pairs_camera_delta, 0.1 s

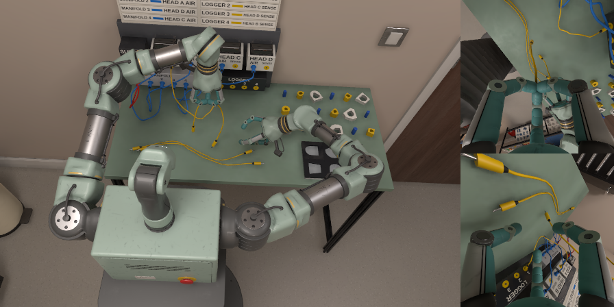R 61 -62 1333, -79 23 57, -60 -50 -62, 59, tips 0 -37 147, 33 18 147, -32 19 147. L -73 -167 1170, -5 53 85, 3 -85 53, 0, tips 0 8 133, 7 -5 134, -7 -4 134. Base. Camera 2035, 5 -53 -85

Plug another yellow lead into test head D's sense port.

R: position x=+0 y=+0 z=+0 thumb thumb_x=+0 thumb_y=+0 thumb_z=+0 index index_x=+0 index_y=+0 index_z=+0 middle middle_x=+0 middle_y=+0 middle_z=+0 | L: position x=+0 y=+0 z=+0 thumb thumb_x=+0 thumb_y=-5 thumb_z=-3 index index_x=-7 index_y=+5 index_z=-5 middle middle_x=+6 middle_y=+4 middle_z=-5 | base forward=+0 left=+0 turn_left=+0.0
